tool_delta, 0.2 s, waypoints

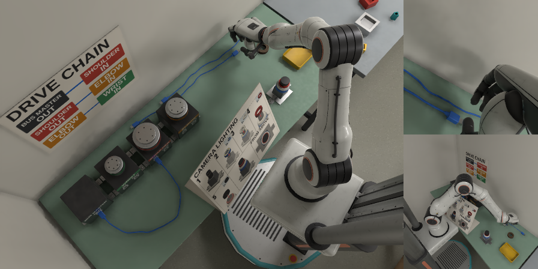R 156 1199 858, -11 98 13, -60 -17 78, 16, tips 24 40 155, 24 94 157, 9 62 105, -14 57 94, -30 55 84. Base. Camera 1245, -1 94 34, 100 1 0

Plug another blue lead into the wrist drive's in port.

R510497520500500498500t500500500i500500500m500500500r500500500l500500500 B500500500
